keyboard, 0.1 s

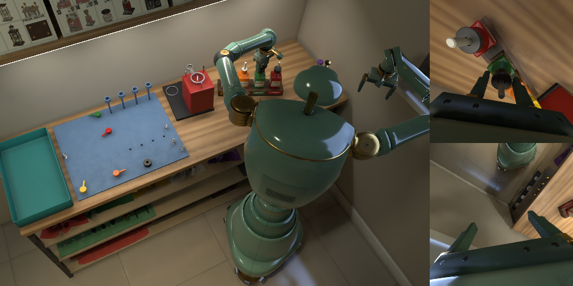R 743 1265 1121, 0 100 0, -95 0 33, 110. L 305 1479 1460, -1 100 0, -73 0 -69, 49. Base. Camera 2451, 3 83 55, 100 -4 0

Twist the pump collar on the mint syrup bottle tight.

L> w1 q6
